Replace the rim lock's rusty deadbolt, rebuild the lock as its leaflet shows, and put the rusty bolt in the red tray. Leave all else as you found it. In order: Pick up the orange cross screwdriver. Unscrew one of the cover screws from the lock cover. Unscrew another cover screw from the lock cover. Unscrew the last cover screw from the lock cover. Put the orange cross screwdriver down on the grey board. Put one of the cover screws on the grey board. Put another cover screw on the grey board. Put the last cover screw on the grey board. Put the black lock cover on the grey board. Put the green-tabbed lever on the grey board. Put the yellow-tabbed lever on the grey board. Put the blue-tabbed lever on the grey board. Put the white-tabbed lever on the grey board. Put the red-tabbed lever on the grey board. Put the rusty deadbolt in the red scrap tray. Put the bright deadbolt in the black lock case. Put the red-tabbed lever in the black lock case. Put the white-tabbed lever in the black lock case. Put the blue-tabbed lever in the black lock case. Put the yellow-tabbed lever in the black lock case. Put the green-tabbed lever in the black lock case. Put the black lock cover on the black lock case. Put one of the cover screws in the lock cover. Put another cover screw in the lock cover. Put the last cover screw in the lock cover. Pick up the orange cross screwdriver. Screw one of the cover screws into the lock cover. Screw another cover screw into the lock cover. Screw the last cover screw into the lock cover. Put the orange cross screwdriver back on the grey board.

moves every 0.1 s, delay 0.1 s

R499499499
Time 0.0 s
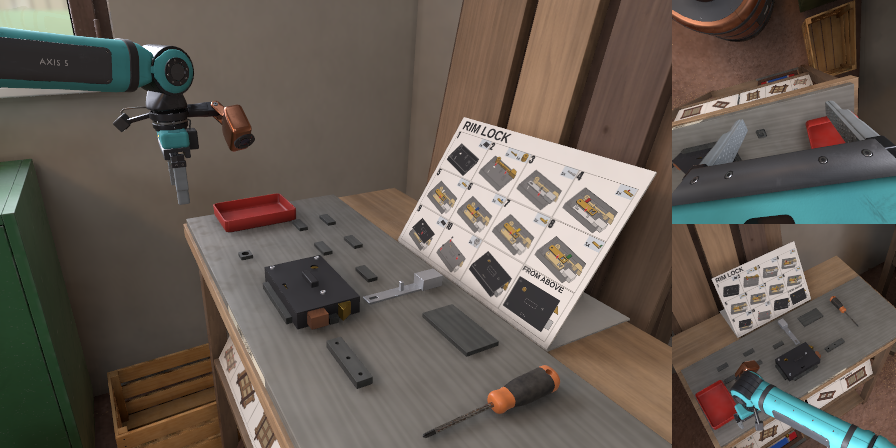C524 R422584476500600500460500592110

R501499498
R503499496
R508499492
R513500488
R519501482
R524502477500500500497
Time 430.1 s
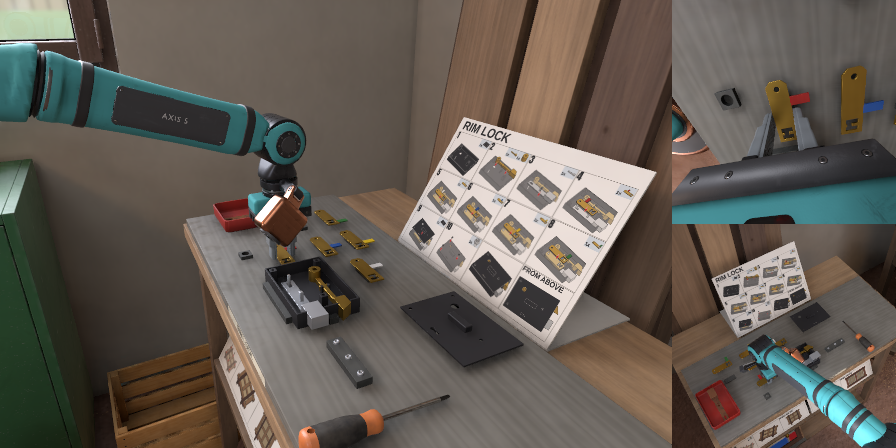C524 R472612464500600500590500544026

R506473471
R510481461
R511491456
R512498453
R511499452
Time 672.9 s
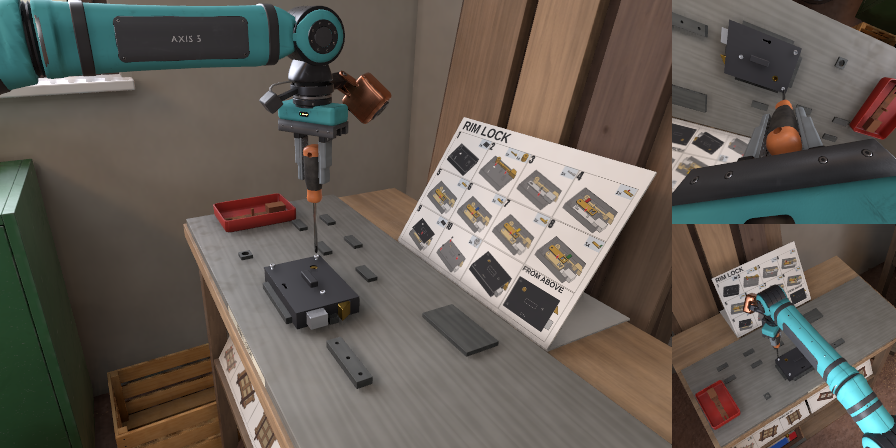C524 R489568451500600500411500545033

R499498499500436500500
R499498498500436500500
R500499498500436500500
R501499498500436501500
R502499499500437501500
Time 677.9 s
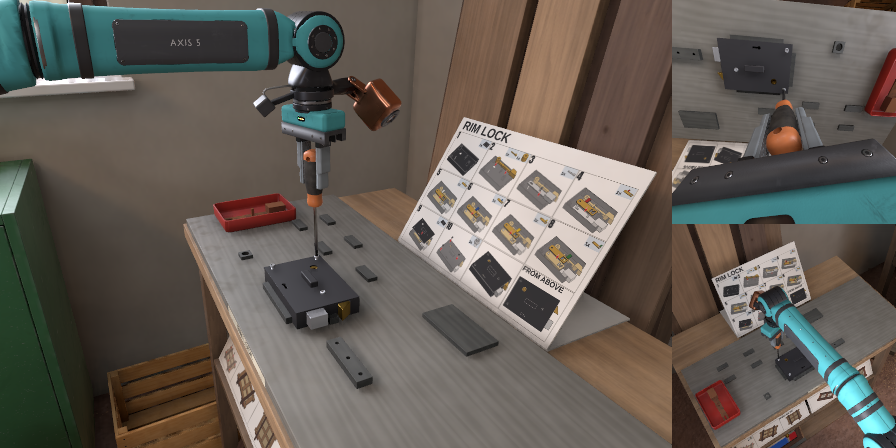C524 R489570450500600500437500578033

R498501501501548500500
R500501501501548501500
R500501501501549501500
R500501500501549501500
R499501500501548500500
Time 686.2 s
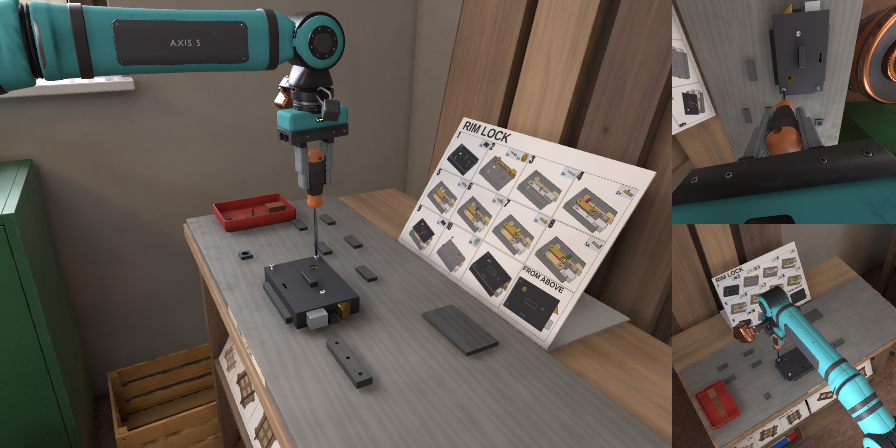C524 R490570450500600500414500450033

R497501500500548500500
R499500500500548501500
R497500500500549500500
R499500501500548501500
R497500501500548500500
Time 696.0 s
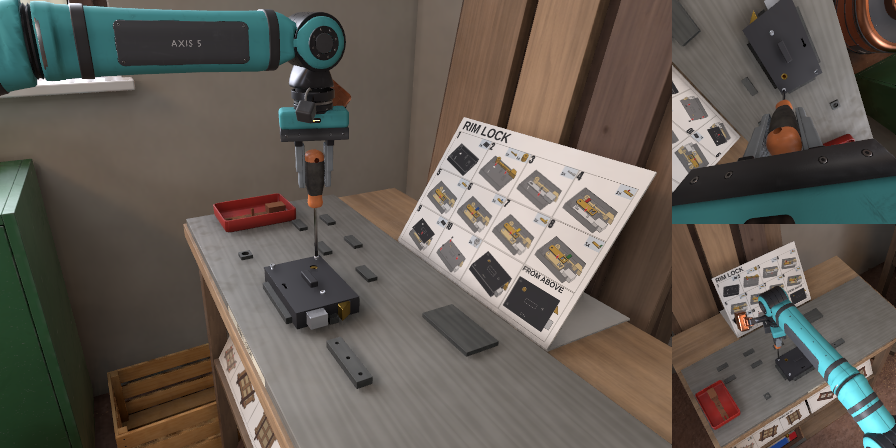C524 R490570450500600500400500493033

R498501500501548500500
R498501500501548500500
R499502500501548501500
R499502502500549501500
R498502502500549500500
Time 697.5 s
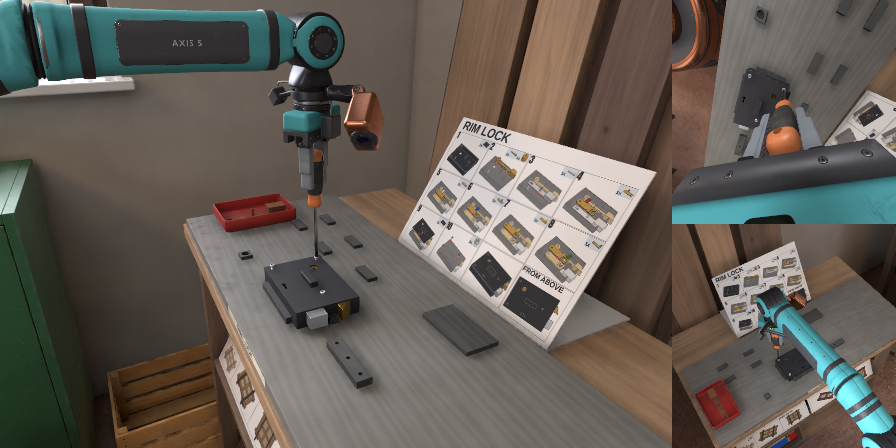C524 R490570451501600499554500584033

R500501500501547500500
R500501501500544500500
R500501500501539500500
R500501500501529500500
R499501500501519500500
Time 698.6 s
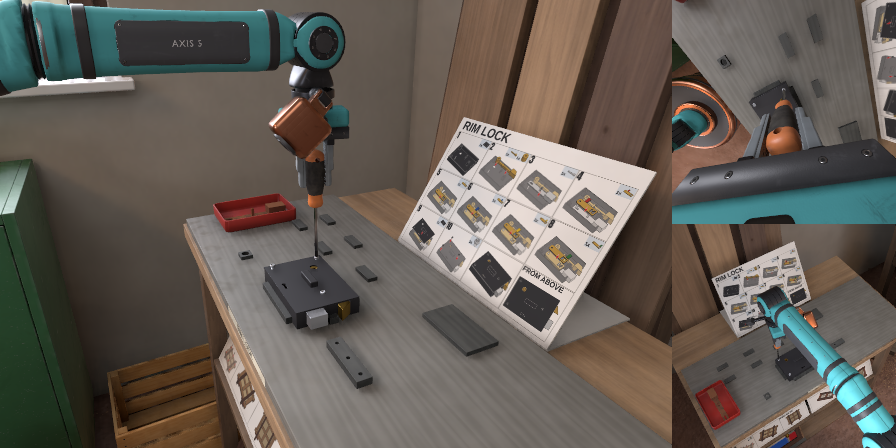C524 R490570450501600500598499521033

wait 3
R499499499
R500496499
R499494499
R499493500
R499494500500495500500
R499497500500488500500
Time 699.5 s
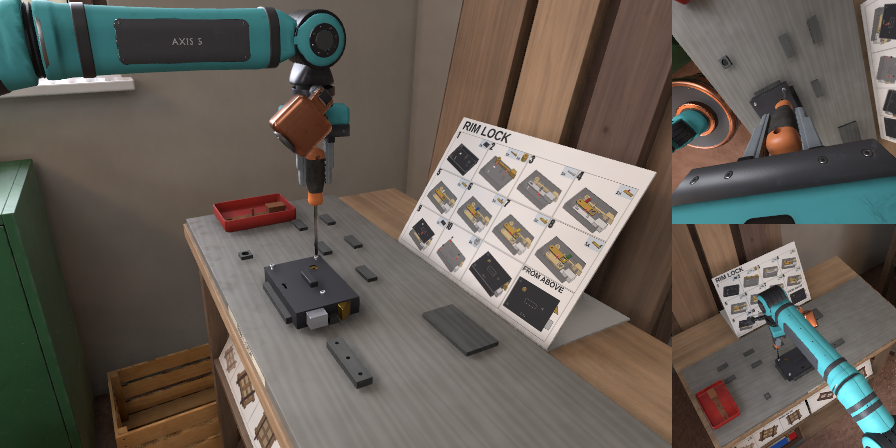C524 R490569450501600500598499521033

R499498500500475500500
R499499500500463500500
R499498500500450500500
R499499500500443500500
R498498499500438499500
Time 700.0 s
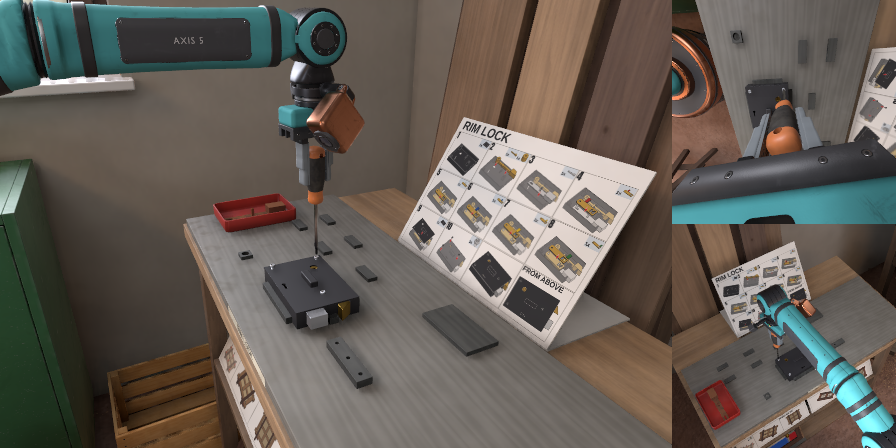C524 R490569451500600500575500566033

R497498499500437499500
R497498499500436499500
R498498499500437500500
R499499499500436500500
R499499497501436500500
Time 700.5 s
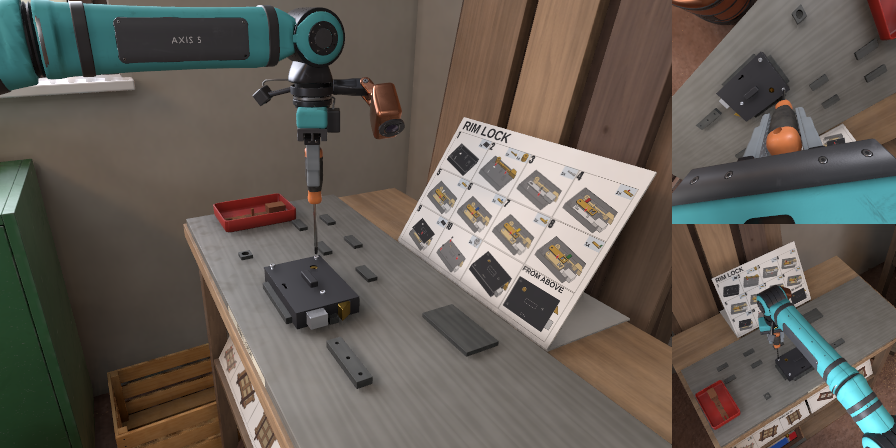C524 R489569451500600500488500599033

R499499498501436500500
R499498497501437500500
R499498499500437500500
R498498499500436500500
R498498499500436500500
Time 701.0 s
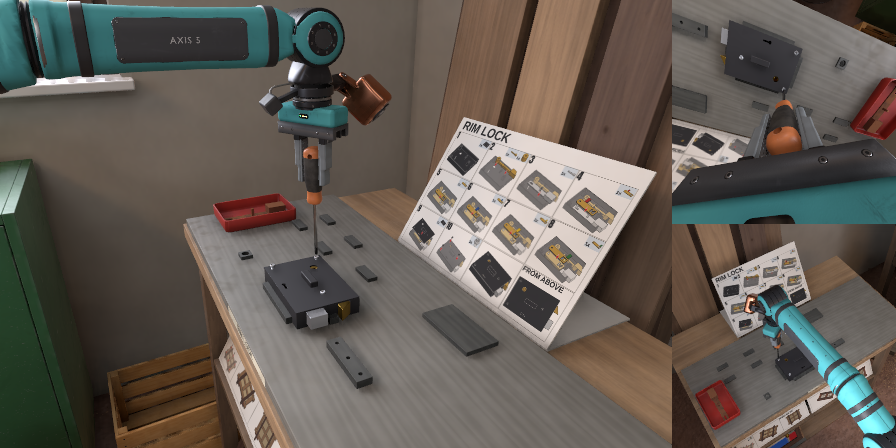C524 R489569450500600500411500545033

R499498499500436500500
R500498499500436500500
R502498499500436501500
R502498499500436501500
R502499499500436501500
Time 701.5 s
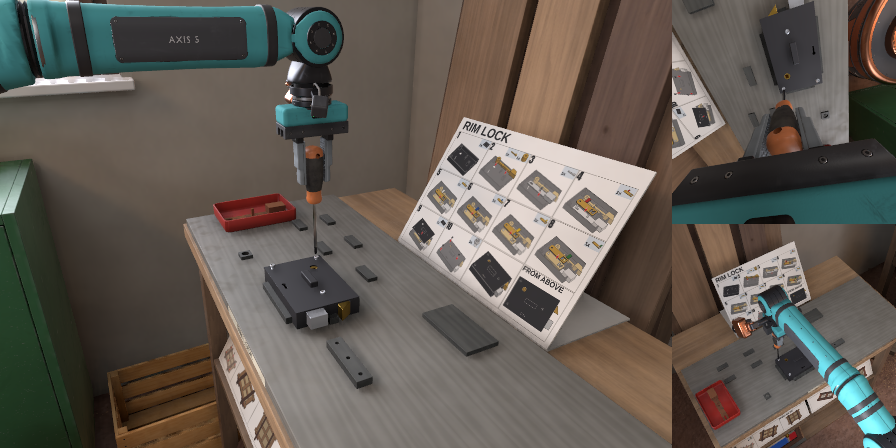C524 R489569450500600500413500450033

R500499499500436500500
R500499499500438500500
R500498499500442500500
R500498500499449500500
R499498501499462500500
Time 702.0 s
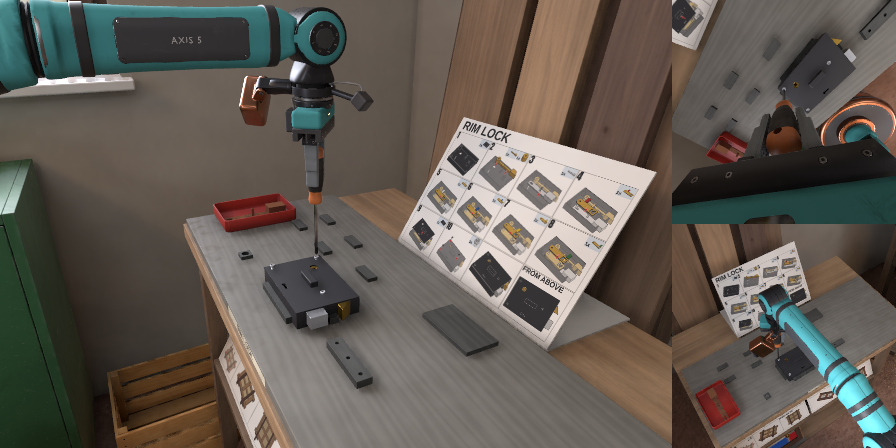C524 R490569450500600500490500401033

R499498501499475500500
R499498499500487500500
hold
hold
hold
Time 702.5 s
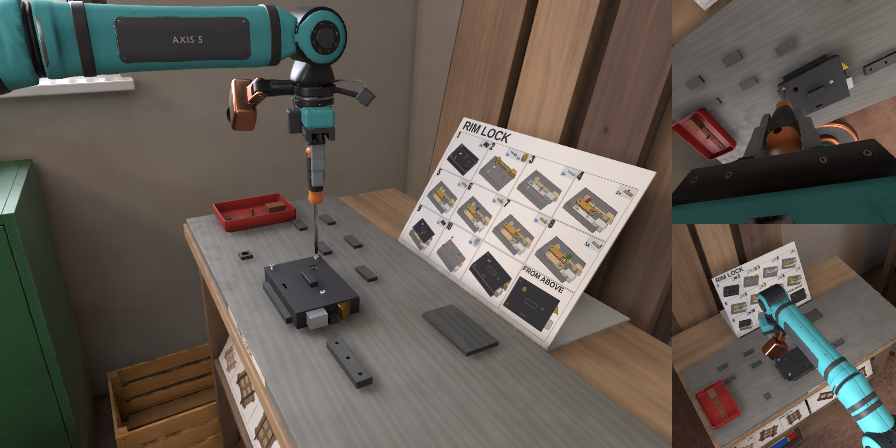C524 R490568450500600500520500402033

hold
R499499500
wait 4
R498500499
R498502499500499500500
R499504499
R500505499
R500504500
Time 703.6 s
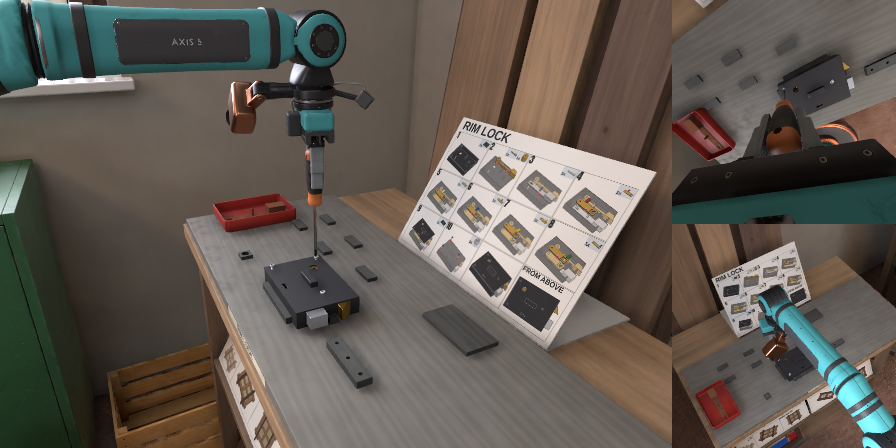C524 R490570450500600500521500402033

R498502499500501500500
R498501499500504500500
R500501499500509501500
R499500499500519501500
R499500500499528501500
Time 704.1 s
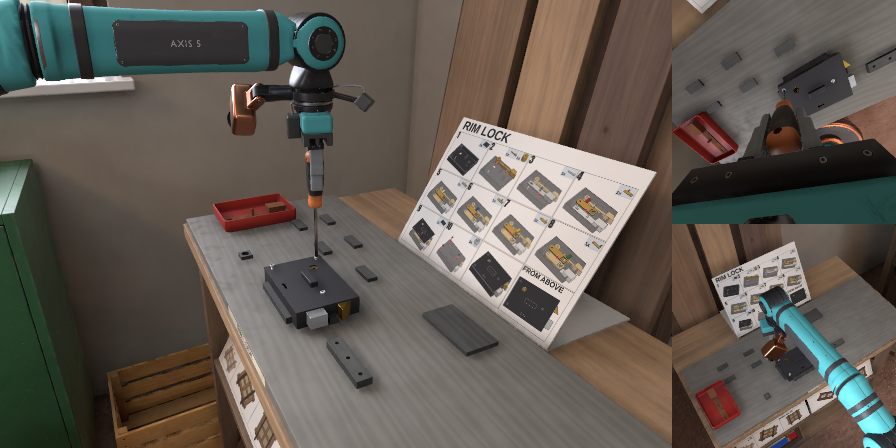C524 R490570450500600500514500401033

R498500499500538500500
R497500499500544500500
R499501500500547501500
R499502500500548501500
R499502500500548501500
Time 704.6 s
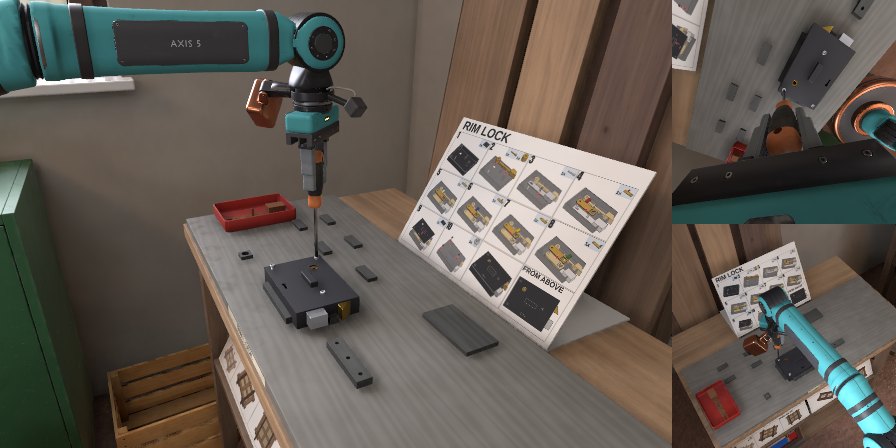C524 R490570450500600500455500411033

R498501499501548500500
R498501499501548500500
R498501501500548500500
R497501501500548500500
R497501501500548500500
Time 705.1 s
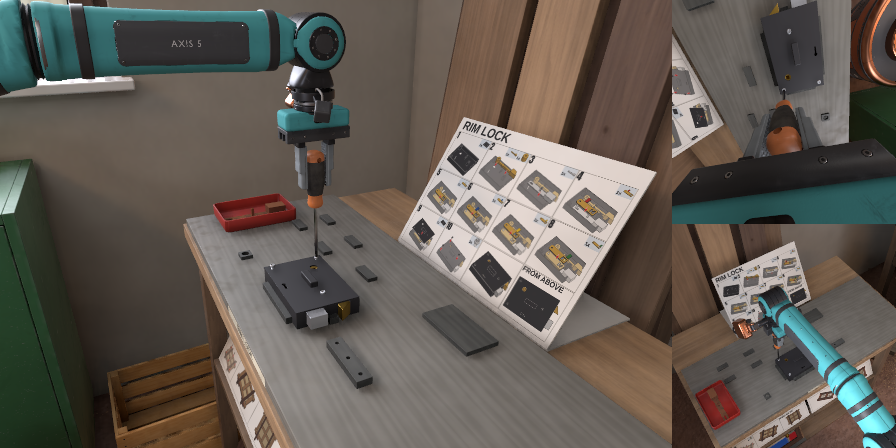C524 R490570450500600500407500464033

R497501500501548500500
R499501500501548501500
R499501500501549501500
R499501500501549501500
R498501501500548500500
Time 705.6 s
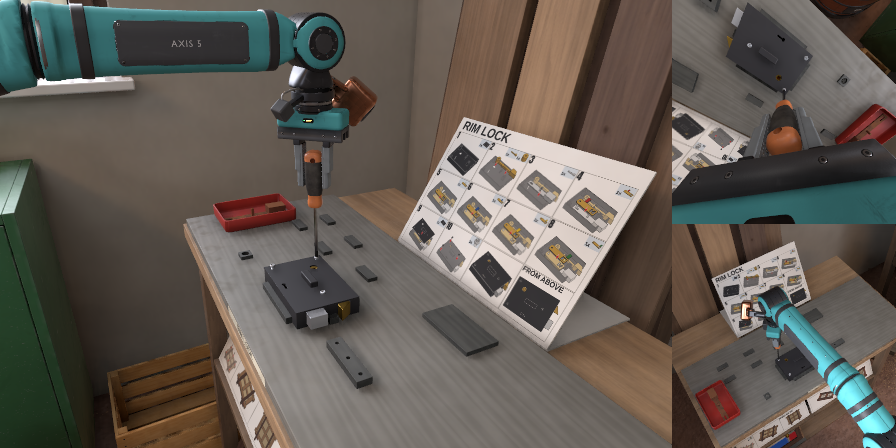C524 R490570450500600500407500536033

R498501501500548500500
R498501502500548500500
R498501501501548500500
R498501501501548500500
R500501501501548501500
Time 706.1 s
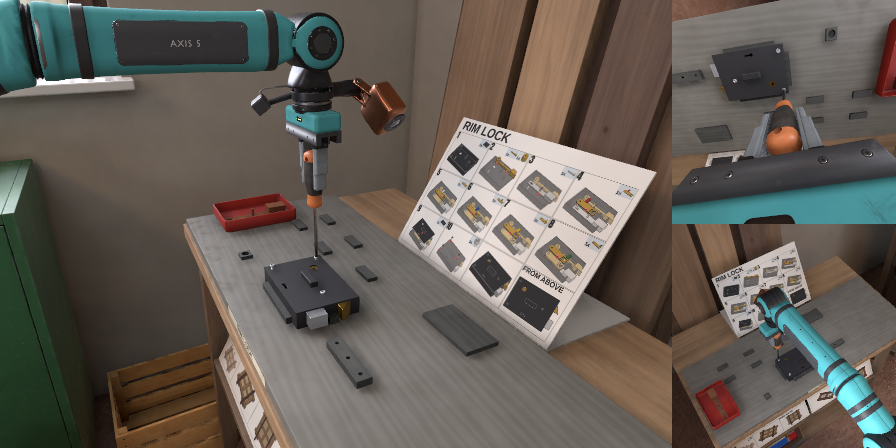C524 R489570450501600500455501590033

R500501501501548501500
R500501501501548501500
R499501502500548500500
R499501502500549500500
R499501502500549500500
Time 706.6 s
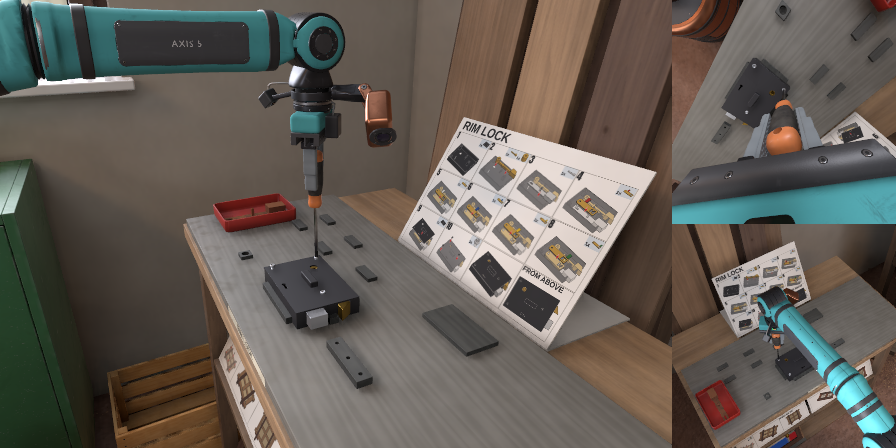C524 R490570451500600500527500596033

R499501500501548500500
R499501501501548500500
R499501501501547500500
R501501500501544501500
R501501500501539501500
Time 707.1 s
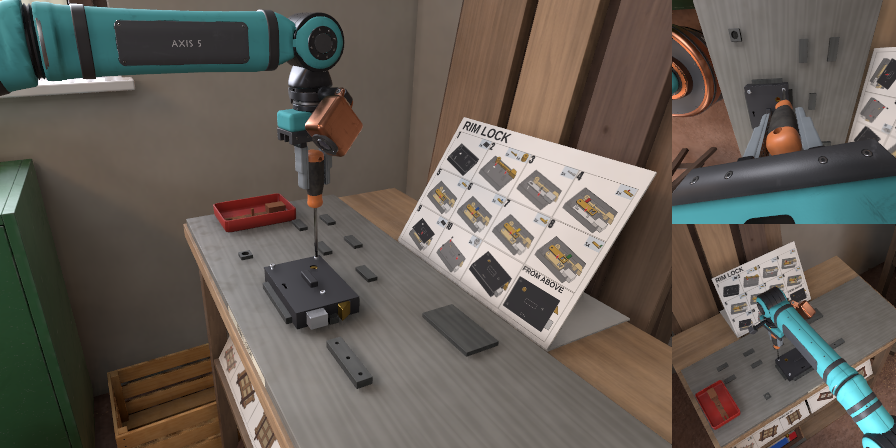C524 R490571451501600499585500553033

R501501500501529501500
R499501499501519500500
R499501499501510500500
hold
hold
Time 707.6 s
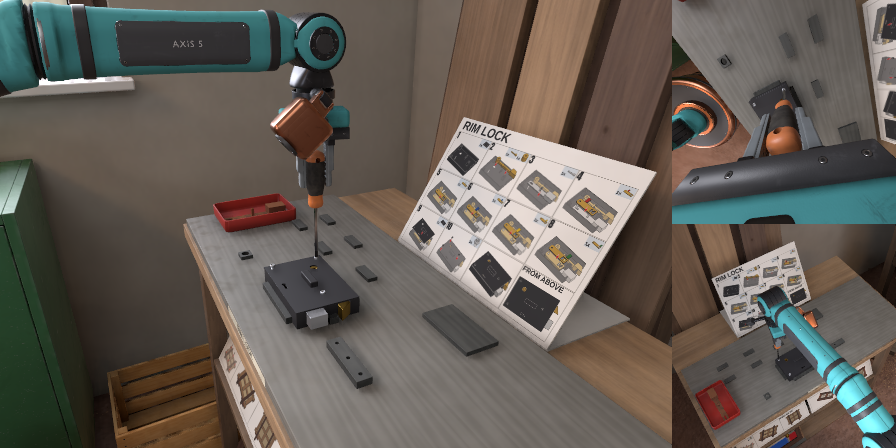C524 R490571450500600500598500521033

hold
R499501501500500500500
hold
hold
R499501500
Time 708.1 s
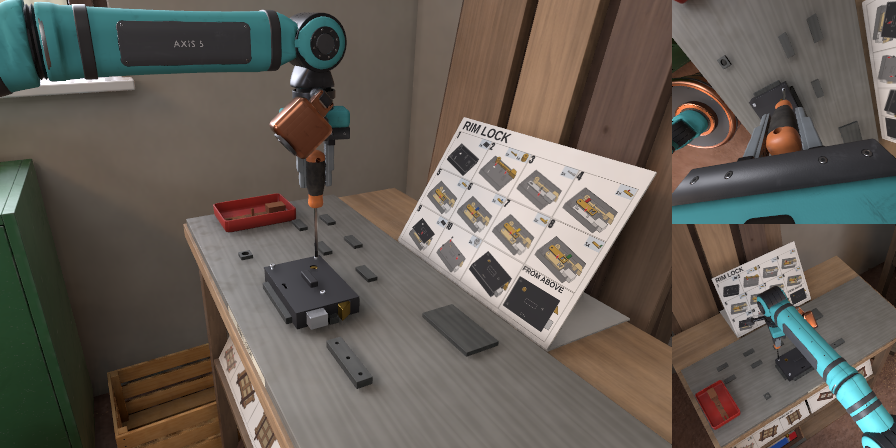C524 R490571451500600499598500520033

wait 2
R499498500
R499495500
R499493500
R499492499501499500500
R499495500500495500500
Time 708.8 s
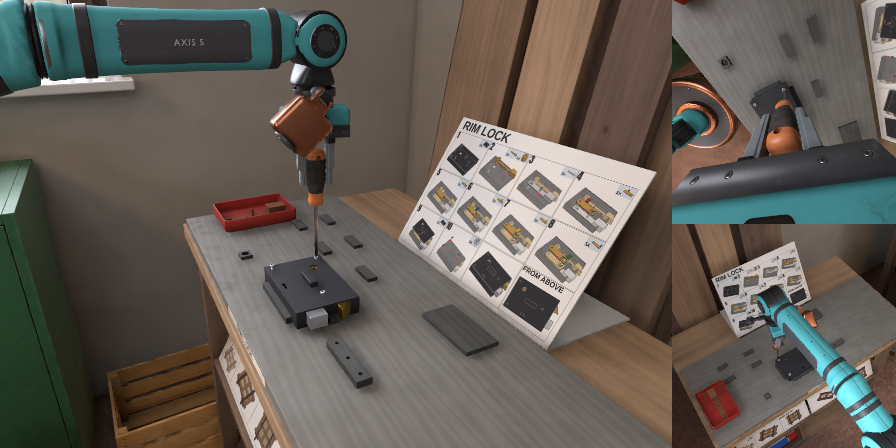C524 R490569451500600500598500520033

R499497501500488500500
R498499501500475500500
R498499501500463500500
R498498500500450500500
R498498500500443499500
